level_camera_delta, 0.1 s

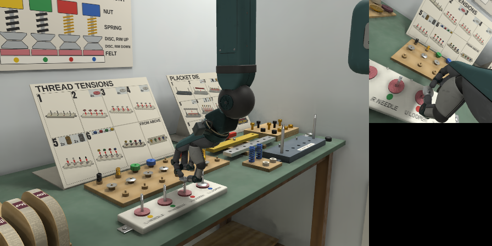R 2 294 741, -13 99 -10, -60 0 80, 10, tips 17 28 106, 18 64 108, 6 43 68. Camera 341, 0 20 98, 100 0 0

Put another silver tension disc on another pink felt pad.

R500505500500500500498t500501499i500497499m500500500
